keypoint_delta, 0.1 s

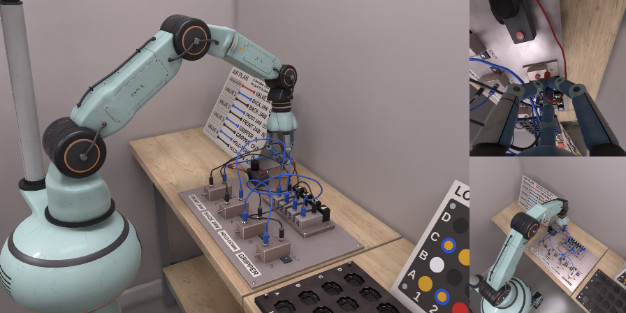R 138 637 1284, 4 98 -20, 96 -9 -26, 1, tips 0 -9 147, 8 3 147, -7 5 147. Camera 755, -1 44 90, 100 2 0

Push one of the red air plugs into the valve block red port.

R495502493507500495498500497t500512494i499500499m504488495
